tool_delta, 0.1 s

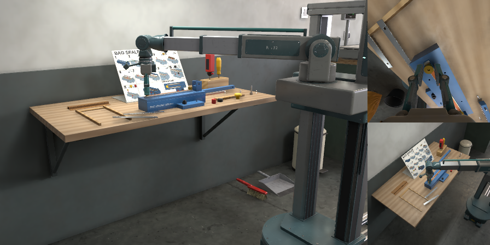R -181 314 1666, 0 100 0, -12 0 99, 26. Base. Camera 1227, 0 27 96, 100 1 0

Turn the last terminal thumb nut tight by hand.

R500500500500500429500 B500500500
